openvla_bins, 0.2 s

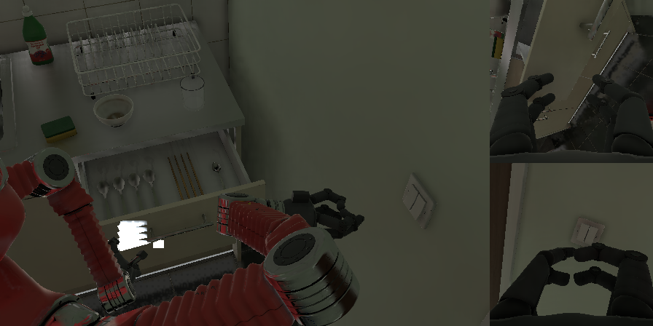R 216 108 1040, 99 5 15, -11 -45 89, 0, tips 0 0 147, 18 11 109, -18 11 108, -18 -11 108. L -350 259 1498, -20 -22 96, 57 77 29, 59, tips 18 40 147, 18 -35 147, -18 -35 147, -18 35 147. Camera 1329, 0 -68 -73

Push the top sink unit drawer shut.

128 128 128 128 128 128 0 128 128 128 128 128 128 128 128 128 128 128 128 122 131 141 141 127 136 101 128 125 128 128 130 128 128 130 128 128 126 128
